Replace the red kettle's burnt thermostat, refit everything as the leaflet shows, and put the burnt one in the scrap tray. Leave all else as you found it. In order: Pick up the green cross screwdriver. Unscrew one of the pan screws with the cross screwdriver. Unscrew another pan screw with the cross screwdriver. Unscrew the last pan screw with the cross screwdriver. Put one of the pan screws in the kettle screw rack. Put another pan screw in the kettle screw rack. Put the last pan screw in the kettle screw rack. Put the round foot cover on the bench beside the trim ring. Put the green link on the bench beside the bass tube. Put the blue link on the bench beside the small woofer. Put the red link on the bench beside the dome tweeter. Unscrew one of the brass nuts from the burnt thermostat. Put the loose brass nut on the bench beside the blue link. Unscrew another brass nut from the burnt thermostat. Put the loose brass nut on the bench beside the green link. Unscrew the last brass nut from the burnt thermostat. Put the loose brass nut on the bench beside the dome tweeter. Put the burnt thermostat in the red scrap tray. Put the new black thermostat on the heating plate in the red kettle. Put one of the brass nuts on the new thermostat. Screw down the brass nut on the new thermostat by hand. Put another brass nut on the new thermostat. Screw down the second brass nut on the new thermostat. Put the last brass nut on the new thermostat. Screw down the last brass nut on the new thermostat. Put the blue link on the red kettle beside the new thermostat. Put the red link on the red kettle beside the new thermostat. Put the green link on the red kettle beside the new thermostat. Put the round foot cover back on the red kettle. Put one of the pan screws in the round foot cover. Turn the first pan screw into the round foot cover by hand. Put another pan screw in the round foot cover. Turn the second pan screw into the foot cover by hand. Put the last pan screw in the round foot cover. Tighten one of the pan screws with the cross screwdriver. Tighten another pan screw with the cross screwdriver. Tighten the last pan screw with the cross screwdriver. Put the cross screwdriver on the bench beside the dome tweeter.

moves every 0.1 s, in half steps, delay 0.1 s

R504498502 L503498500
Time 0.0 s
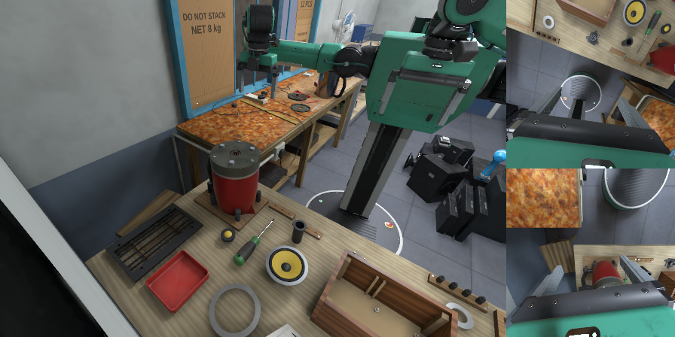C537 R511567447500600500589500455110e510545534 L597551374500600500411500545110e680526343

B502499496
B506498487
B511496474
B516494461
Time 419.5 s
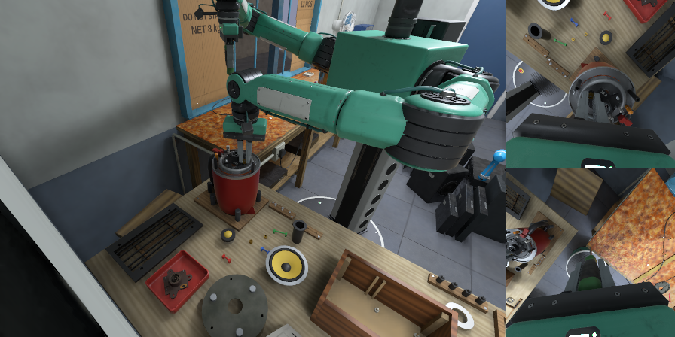C537 R486549470500600500477500597029e501521557 L503595388500600500405500530010e574536329

L503500500500612500500e498506501
L501500502500612500500
L501500502500610500500
L503500500500610500500
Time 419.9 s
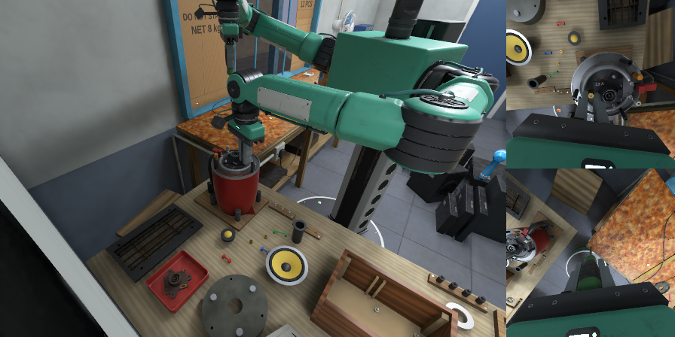C537 R486549470500600500477500597029e501521557 L503595389500600500459500591011e574537329

L503498500500586500500
L502498499500542500500
hold
hold
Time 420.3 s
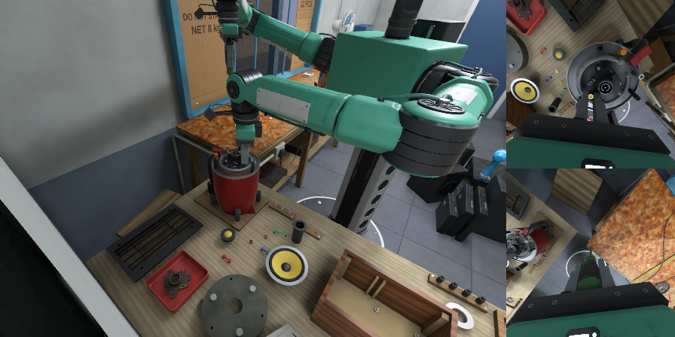C537 R486549470500600500477500597029e501521557 L503596389500600500497500600010e574538329

L503498500501526502500
L504498499500552500500
L504498499500562500500
L503498498500558500500e500500500
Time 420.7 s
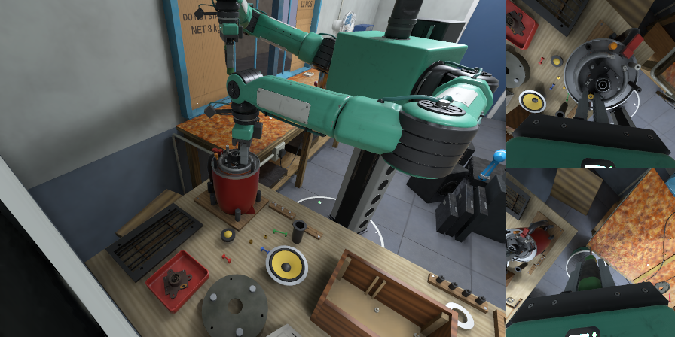C537 R486549470500600500477500597029e501521557 L503596388500600500528500596011e574539328

L503498500500536500500
hold
hold
L503498500501502502514
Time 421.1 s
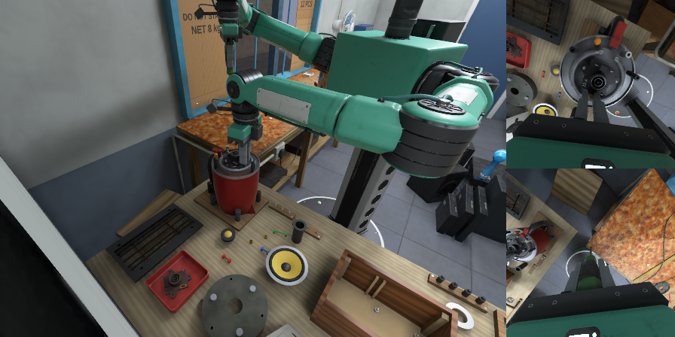C537 R486549470500600500477500597029e501521557 L503596388500600500543500591010e574538329

L503498500501502502503
L504498499500500500500
hold
hold
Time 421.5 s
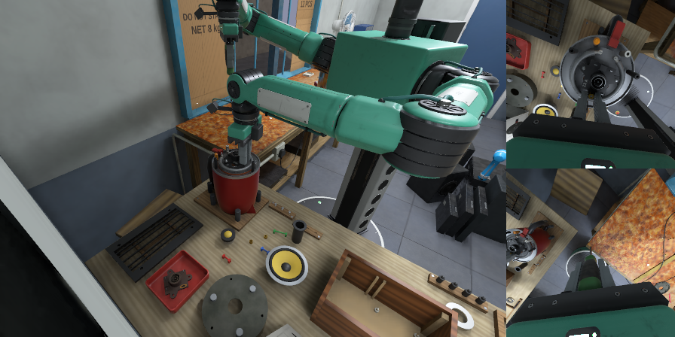C537 R486549470500600500477500597029e501521557 L503596388500600500543500590014e574538328

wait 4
L503498498
hold
hold
L502490499
L502480499
L502472499
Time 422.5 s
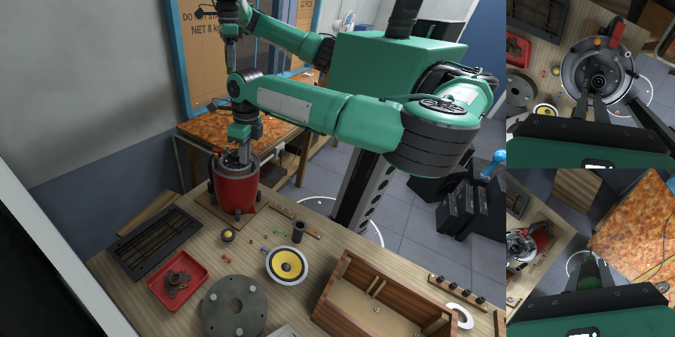C537 R486549470500600500477500597029e501521557 L503594388500600500543500590013e574537328

L505468496500494500500
L508460491500464500500
L513458484500432500504
L520472471500416500500
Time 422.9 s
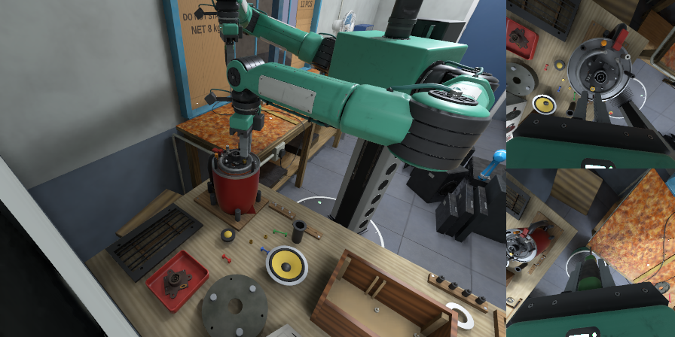C537 R486549470500600500477500597029e501521557 L504586386500600500517500598014e576533327

L527490460500414500500e531488475
L529498453500416500500e536492471
L529498453500416500500e536496471
L531500455500414500500e537496473
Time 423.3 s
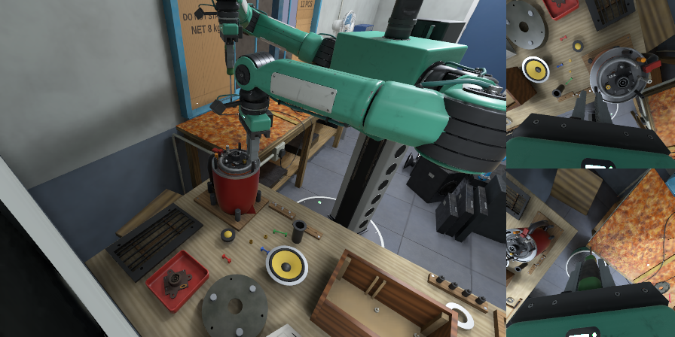C537 R486549470500600500477500597029e501521557 L509585377500600500454500589017e584531321

L531502455500414500500e540494473
L528502455500414500500
L528504455500416500500
L528512458500416500500
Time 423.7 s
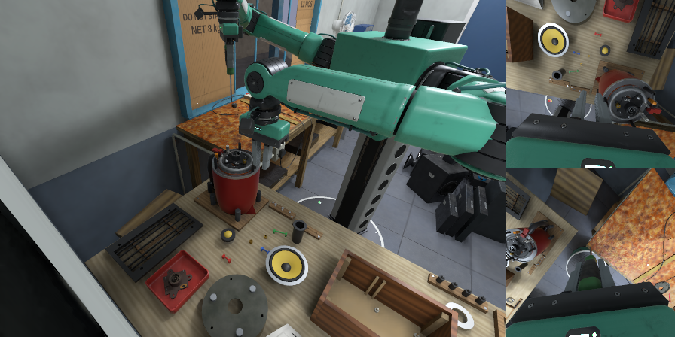C537 R486549470500600500477500597029e501521557 L515586367500600500410500543017e593530315

L526520462500414500505
L522530470500414500500
L515540478500414500500e517510489
L507546487500416500497
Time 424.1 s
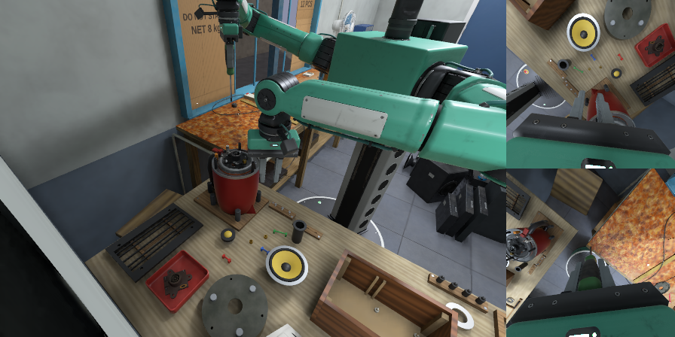C537 R486549470500600500477500597029e501521557 L519592360500600500402500479022e599532311

L505550493500416500500
L506550498500416500500
L504548499500414500500
L503548500498414501500
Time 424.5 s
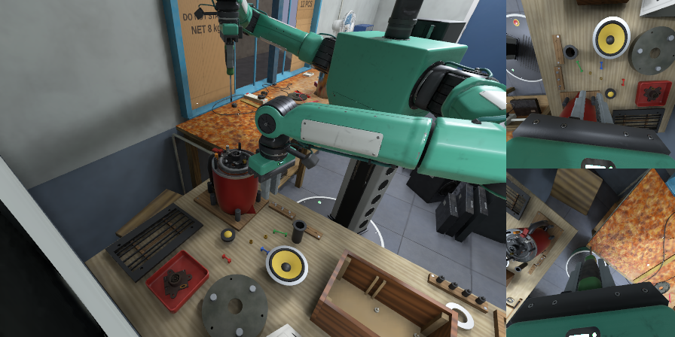C537 R486549470500600500477500597029e501521557 L520604359500600500435500424019e599537311

L503550498498414501500e496516501
L503550498501416502500
L502548499501422502500
L503550500500452500500
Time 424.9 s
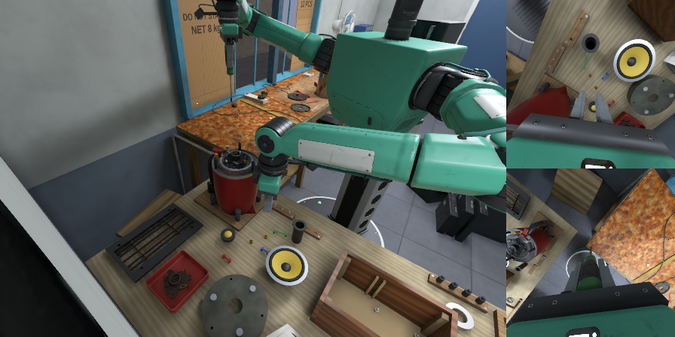C537 R486549470500600500477500597029e501522557 L520615359500600500492500400019e598541311

L501550502500482500500
L501550502
L501548502
L503548500
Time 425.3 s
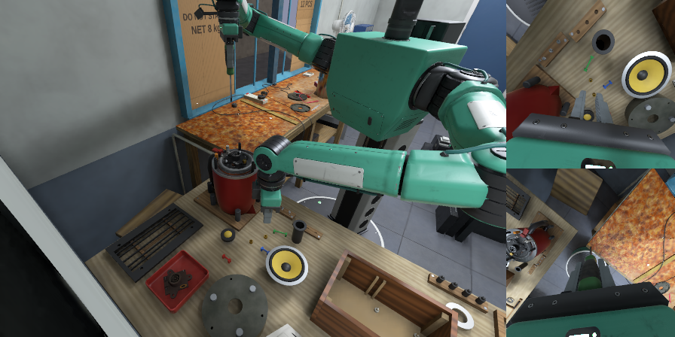C537 R486549470500600500477500597029e501522557 L520626359500600500500500400019e596547312

L503548500
L503542500
L503534500
L503526500e495510504
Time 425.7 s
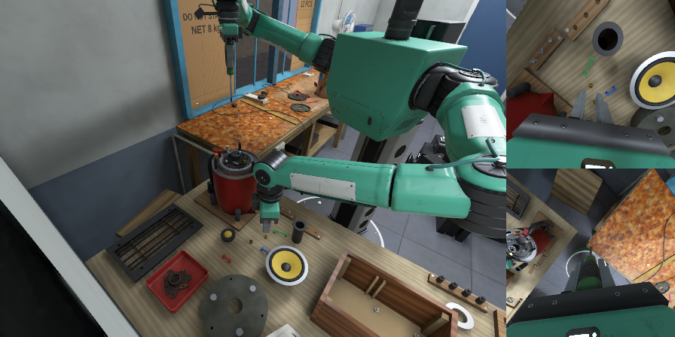C537 R486549470500600500477500597029e501522557 L520636359500600500500500400019e595552312

L506520501e495506504
L504510499
hold
L500498500
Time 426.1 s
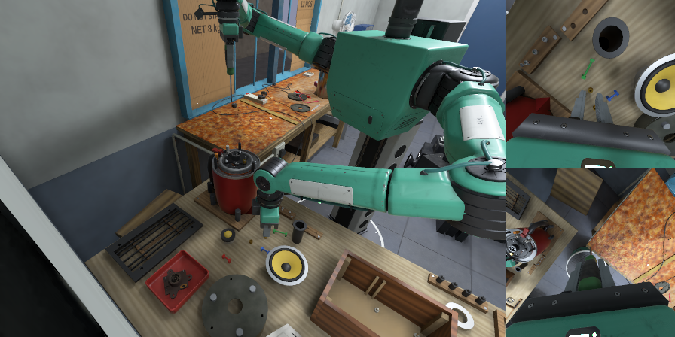C537 R486549470500600500477500597029e501521557 L520639359500600500500500400019e595553313

hold
hold
hold
hold
L501498502
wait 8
L503502500500488500503
L503508500500474500500
